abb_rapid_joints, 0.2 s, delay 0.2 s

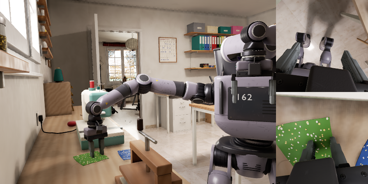R joints -56 116 16 53 -51 69 -87, 401 -659 774, -2 0 -100, -85 52 2, 36. L joints 125 -1 -94 68 -56 98 -109, 402 -39 1032, 0 0 -100, 0 -100 0, 94. Torso joints 239. Camera 1129 -111 1120, -91 -41 -8, -41 91 -3
T_ROB_R: MoveAbsJ [-56.2,116.0,16.4,52.9,-50.8,69.1,-86.8], vmax, fine, tool0;
T_ROB_R: g_MoveTo 35.6;
T_ROB_L: MoveAbsJ [124.9,-1.4,-93.9,68.3,-55.7,98.3,-108.8], vmax, fine, tool0;
T_ROB_L: g_MoveTo 94.0;
Set_torso [238.8];

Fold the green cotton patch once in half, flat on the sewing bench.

T_ROB_R: MoveAbsJ [-58.2,116.2,17.0,52.2,-49.9,68.2,-87.4], vmax, fine, tool0;
T_ROB_R: g_MoveTo 36.0;
T_ROB_L: MoveAbsJ [124.8,-1.8,-94.0,67.7,-55.8,98.5,-109.0], vmax, fine, tool0;
